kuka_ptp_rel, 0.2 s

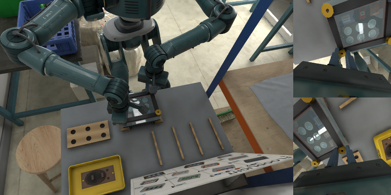R joints 98 52 -108 99 -87 76 -15, 473 -261 77, 1 2 -100, 88 -48 0, 24. L joints 87 -2 -94 84 -93 84 44, 400 -101 78, 0 -2 -100, -67 -74 1, 22. Torso joints 375. Base. Camera 759 -321 738, -44 24 -86, 44 90 3

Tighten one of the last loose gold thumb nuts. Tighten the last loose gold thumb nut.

R: PTP_REL {A1 -0.30, A2 0.09, A3 0.43, A4 0.30, A5 -0.43, A6 0.15, A7 25.39}
R: GRIP(0.3)
L: PTP_REL {A1 0.29, A2 -0.25, A3 -0.31, A4 -0.38, A5 0.46, A6 0.03, A7 -23.61}
L: GRIP(0.0)
